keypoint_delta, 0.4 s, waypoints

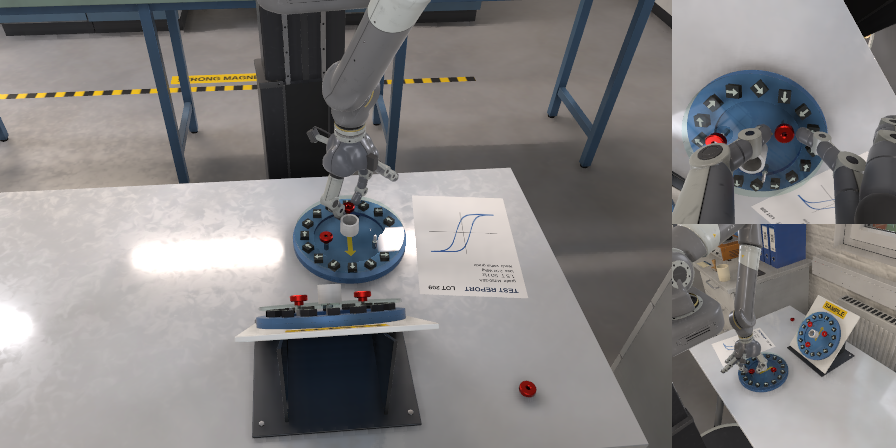R 30 802 917, 0 100 0, 64 0 77, 33, tips 0 -29 176, 30 122 159, 0 27 178, -30 125 157. Base. Camera 1600, 0 69 73, 100 -1 0

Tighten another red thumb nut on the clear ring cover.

R501500501507501508493501490t500505499i500502499m500493499r500500500 B500500500
